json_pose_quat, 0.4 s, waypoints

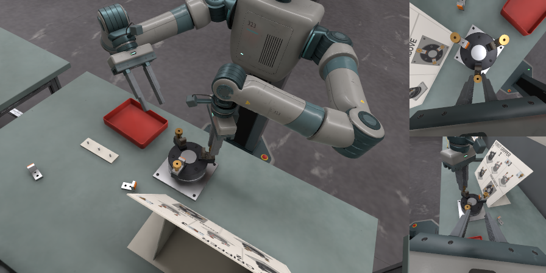R 612 -142 226, 22 70 -67, 95 -30 0, 44. L 587 71 148, 0 1 -100, -72 -69 0, 23. Base. Camera 1063 237 805, -58 -25 -77, -52 84 12
{"right": {"position": [0.612, -0.142, 0.226], "rotation": [0.237, -0.738, -0.541, -0.326], "gripper": 0.044}, "left": {"position": [0.587, 0.071, 0.148], "rotation": [0.003, -0.920, 0.393, 0.001], "gripper": 0.023}, "base": [0.000, 0.000, 0.000]}

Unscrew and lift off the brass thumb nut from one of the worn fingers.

{"right": {"position": [0.613, -0.141, 0.226], "rotation": [0.237, -0.739, -0.541, -0.326]}, "left": {"position": [0.587, 0.071, 0.149], "rotation": [0.002, -0.980, 0.199, 0.000], "gripper": 0.000}}
